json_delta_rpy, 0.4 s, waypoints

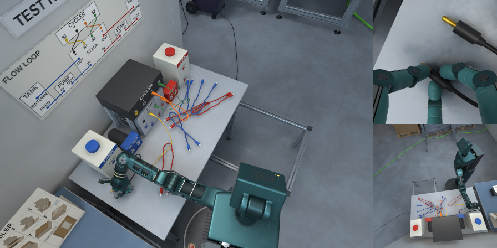R 72 581 839, -24 5 -97, 95 -19 -24, 15, tips 0 -17 151, 14 8 152, -13 7 152. Base. Camera -106 102 2055, 47 18 -86, 25 -96 -6

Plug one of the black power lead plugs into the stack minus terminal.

{"arm": {"position": {"x": -3.4, "y": -25.8, "z": -0.2}, "rotation": {"roll": 3.7, "pitch": 17.5, "yaw": 0.4}, "grip": 0.00, "thumb": {"thumb_x": 0.0, "thumb_y": 2.8, "thumb_z": -1.4}, "index": {"index_x": -7.9, "index_y": -4.0, "index_z": -4.0}, "middle": {"middle_x": 7.2, "middle_y": -3.6, "middle_z": -3.3}}, "base": {"forward": -0.1, "left": 0.0, "turn_left": 0.0}}
